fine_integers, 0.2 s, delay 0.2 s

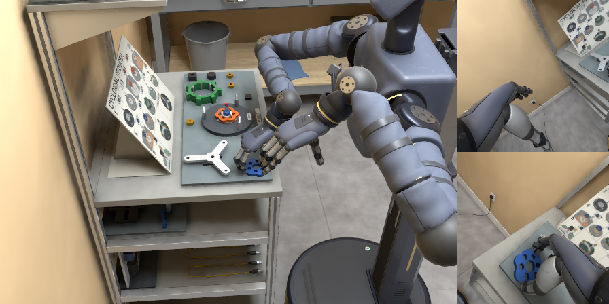R 392 -33 28, 1 1 -100, 95 32 1, 64, tips 14 5 124, 24 84 125, 6 84 125, -10 41 59, -21 40 53. L 339 301 336, 0 0 -100, -100 0 0, 96, tips 15 12 123, 21 -106 124, 4 -106 125, -13 -107 122, -28 -104 102. Base. Camera 481 1111 1053, -1 -76 -65, -100 3 -2
39212,-3283,2764,18289,25495,161,6359,1437,518,12425,2370,8353,12523,637,8403,12493,-1006,4143,5881,-2117,3955,5327,33888,30077,33564,-22214,22215,-4,9600,1510,1200,12309,2107,-10569,12422,399,-10623,12529,-1252,-10686,12156,-2814,-10440,10220,0,0,0

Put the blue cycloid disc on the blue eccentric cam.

39453,-3418,5800,18285,25428,231,4891,1741,4361,11769,2257,6673,12324,621,6843,12135,-1007,4235,5604,-2090,4005,5217,33980,30072,33538,-22214,22226,6,9600,1510,1199,12309,2107,-10569,12422,399,-10623,12529,-1252,-10686,12156,-2814,-10440,10220,22,-1,6
